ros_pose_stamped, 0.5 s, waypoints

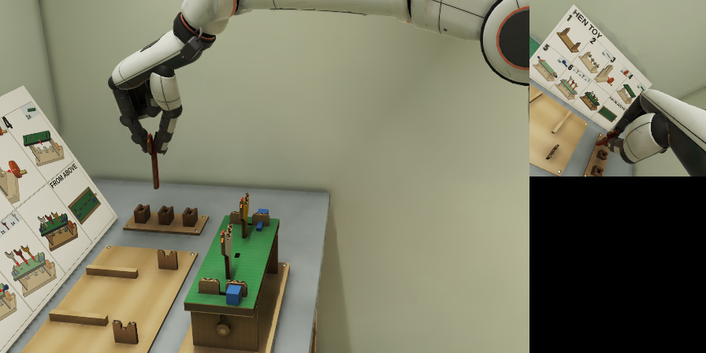R 744 -163 201, 4 -14 -99, 100 6 4, 0, tips 21 53 176, 23 76 178, 9 64 89, -14 61 79, -31 59 72. Base. Camera 301 630 534, 27 -87 -41, -96 -29 -1
pose: {position: {x: 0.7444, y: -0.1625, z: 0.2008}, orientation: {x: 0.685, y: 0.725, z: -0.036, w: 0.065}}
gripper: {position: 0.0000}
thumb: {thumb_x: 0.0214, thumb_y: 0.0532, thumb_z: 0.1763}
index: {index_x: 0.0233, index_y: 0.0758, index_z: 0.1778}
middle: {middle_x: 0.0093, middle_y: 0.0637, middle_z: 0.0888}
ring: {ring_x: -0.0140, ring_y: 0.0610, ring_z: 0.0794}
little: {little_x: -0.0310, little_y: 0.0590, little_z: 0.0721}
base: {forward: 0.0000, left: 0.0000, turn_left: 0.000}

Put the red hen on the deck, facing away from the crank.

pose: {position: {x: 0.6027, y: -0.0382, z: 0.2237}, orientation: {x: 0.684, y: 0.726, z: -0.038, w: 0.060}}
thumb: {thumb_x: 0.0223, thumb_y: 0.0607, thumb_z: 0.1738}
index: {index_x: 0.0244, index_y: 0.0689, index_z: 0.1756}
middle: {middle_x: 0.0092, middle_y: 0.0636, middle_z: 0.0885}
ring: {ring_x: -0.0144, ring_y: 0.0608, ring_z: 0.0795}
little: {little_x: -0.0305, little_y: 0.0590, little_z: 0.0721}
base: {forward: -0.0001, left: 0.0000, turn_left: 0.000}
